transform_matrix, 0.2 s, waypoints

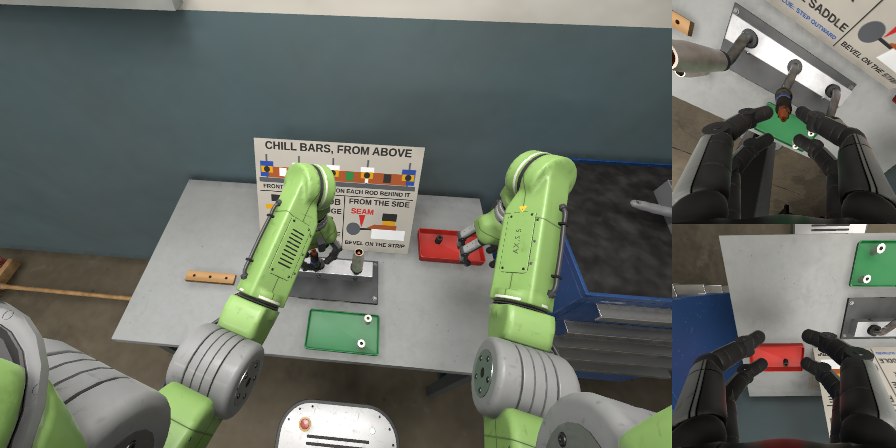R 473 -288 1024, 0 0 -100, -1 100 0, 40, tips 18 -28 147, 18 28 147, -18 28 146, -18 -28 146. L 461 83 981, 0 0 -100, 47 -88 0, 24, tips 19 20 147, 18 -20 146, -18 -20 146, -18 20 146. Base. Head 5 55. Camera 105 5 1637, 57 5 -82, 9 -100 0
right matrix: -1.000 -0.010 0.003 0.473 -0.010 1.000 0.000 -0.288 -0.003 0.000 -1.000 1.024; gripper: 0.040; thumb: 0.018 -0.028 0.147; index: 0.018 0.028 0.147; middle: -0.018 0.028 0.146; ring: -0.018 -0.028 0.146
left matrix: 0.882 0.471 0.001 0.461 0.471 -0.882 0.000 0.083 0.001 0.001 -1.000 0.981; gripper: 0.024; thumb: 0.019 0.020 0.147; index: 0.018 -0.020 0.146; middle: -0.018 -0.020 0.146; ring: -0.018 0.020 0.146
base: 0.000 0.000 0.000
head: 0.086 0.959

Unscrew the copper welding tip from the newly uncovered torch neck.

right matrix: -1.000 -0.001 -0.001 0.474 -0.001 1.000 0.005 -0.288 0.001 0.005 -1.000 1.024
left matrix: 0.984 0.176 0.000 0.461 0.176 -0.984 0.000 0.089 0.000 0.000 -1.000 0.981; gripper: 0.023
head: 0.099 0.958
